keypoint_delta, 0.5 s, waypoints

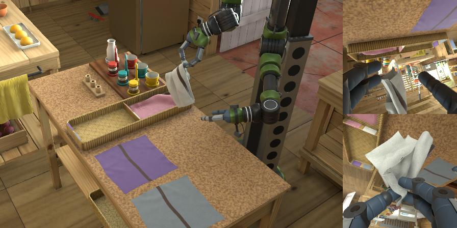R 85 840 1411, -42 81 -40, 85 19 -50, 0, tips 0 -4 142, 12 7 145, -12 7 145. L 189 991 1260, -73 47 50, -66 -31 -68, 54, tips 0 36 146, 12 -35 147, -12 -35 147. Base. Camera 1183, 2 61 79, 100 -3 0

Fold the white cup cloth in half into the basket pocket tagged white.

R500500500t500513494i500489494m500487494 L500500500497498498503501504t500500500i500500500m500500500 B500500500
